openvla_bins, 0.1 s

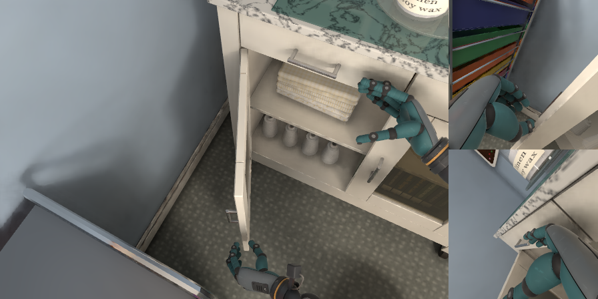R 266 -73 720, -98 -13 15, 17 -94 30, 96, tips 15 -12 123, 21 106 124, 4 106 125, -13 107 122, -28 104 102. L 52 247 968, -14 -53 83, 98 -22 2, 22, tips 15 -29 125, 21 -65 125, 3 -66 126, -12 -66 122, -27 -68 109. Camera 1475, -8 -43 -90

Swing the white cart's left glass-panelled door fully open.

128 128 128 128 128 128 255 128 128 128 128 128 128 128 128 128 128 128 128 128 128 128 140 122 125 129 120 117 61 128 128 128 128 128 128 128 128 128 128 128 128 128 128 128
